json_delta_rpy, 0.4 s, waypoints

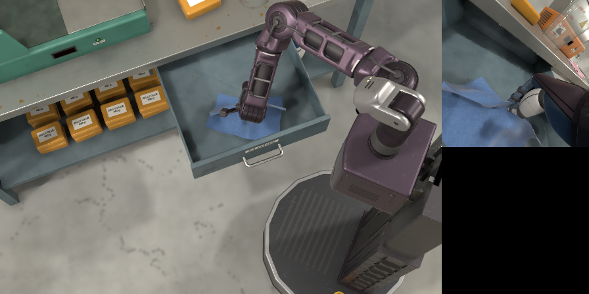R 422 -160 779, 0 0 -100, 38 -92 0, 0, tips 12 32 104, 18 43 106, 3 42 105, -11 38 103, -23 40 92. Camera 146 504 2571, 15 -27 -95, -91 -41 -3

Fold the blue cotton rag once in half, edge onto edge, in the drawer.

{"arm": {"position": {"x": 23.2, "y": -59.1, "z": -13.3}, "rotation": {"roll": 0.0, "pitch": 0.2, "yaw": 0.0}, "thumb": {"thumb_x": 2.1, "thumb_y": 12.4, "thumb_z": -4.5}, "index": {"index_x": -0.9, "index_y": -5.9, "index_z": -2.4}, "middle": {"middle_x": 0.4, "middle_y": -3.0, "middle_z": -1.3}, "ring": {"ring_x": 0.0, "ring_y": 0.3, "ring_z": -0.1}, "little": {"little_x": 0.1, "little_y": 0.2, "little_z": 0.0}}}
